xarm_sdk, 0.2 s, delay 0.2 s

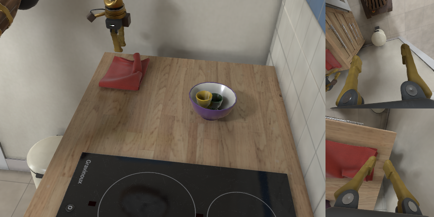R 611 -446 55, 9 -3 -99, 99 -9 10, 20. L 428 -40 248, 0 1 -100, 0 100 1, 100. Camera -428 -702 640, 77 7 -63, 11 -99 3
right.set_servo_cartesian([611.5, -446.3, 54.6, 174.4, 1.4, 84.5])
right.set_gripper_position(172)
left.set_servo_cartesian([428.0, -40.0, 247.5, 179.7, 0.0, 180.0])
left.set_gripper_position(850)

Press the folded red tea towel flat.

right.set_servo_cartesian([577.4, -460.5, 53.2, 173.0, 2.2, 84.5])
right.set_gripper_position(78)
left.set_servo_cartesian([428.0, -40.1, 247.6, 179.7, 0.0, 180.0])
